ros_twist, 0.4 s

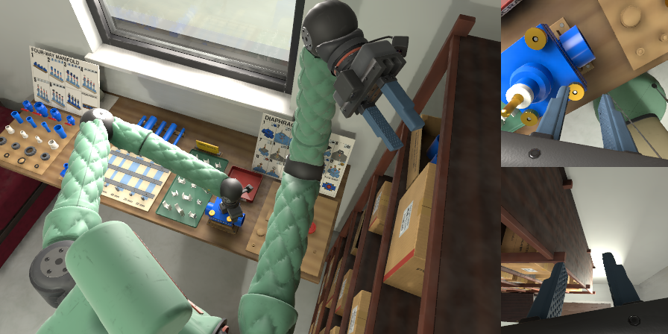R 422 -304 1091, -63 -76 -13, 4 -19 98, 40. L 584 84 153, 1 0 -100, -64 -77 0, 34. Base. Camera 46 -250 1482, 49 23 -84, 44 -90 1

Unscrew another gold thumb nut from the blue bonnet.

right_twist: {linear: {x: 0.002, y: -0.001, z: -0.001}, angular: {x: 0.00, y: 0.00, z: 0.00}}
right_gripper: {position: 0.040}
left_twist: {linear: {x: -0.005, y: 0.029, z: -0.086}, angular: {x: 0.00, y: 0.01, z: -0.40}}
left_gripper: {position: 0.034}
cmd_vel: {linear: {x: 0.000, y: 0.000}, angular: {z: 0.000}}
